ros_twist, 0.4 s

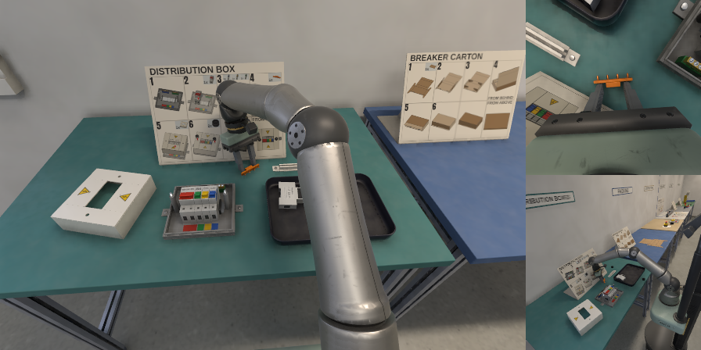R 617 149 16, -22 -16 -96, -58 82 0, 37. Base. Camera 14 144 547, 72 -5 -69, -8 -100 0

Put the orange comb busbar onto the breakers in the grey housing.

twist: {linear: {x: -0.003, y: 0.000, z: 0.013}, angular: {x: 0.00, y: 0.00, z: 0.00}}
gripper: {position: 0.015}
cmd_vel: {linear: {x: 0.000, y: 0.000}, angular: {z: 0.000}}
